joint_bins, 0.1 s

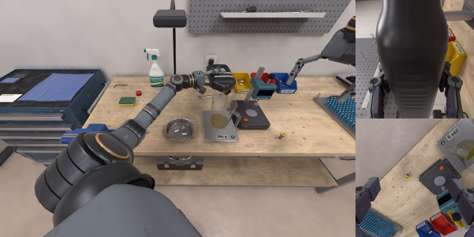R joints 111 -22 2 8 -112 24, 608 20 351, -1 0 -100, 0 100 0, 106. L joints 26 38 75 111 -42 18, 711 358 220, 86 -51 1, 2 1 -100, 56. Torso joints 745. Camera 112 60 579, 48 49 -73, 71 -70 0

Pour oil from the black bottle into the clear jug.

128 128 128 128 128 128 255 128 128 128 128 128 128 112 128
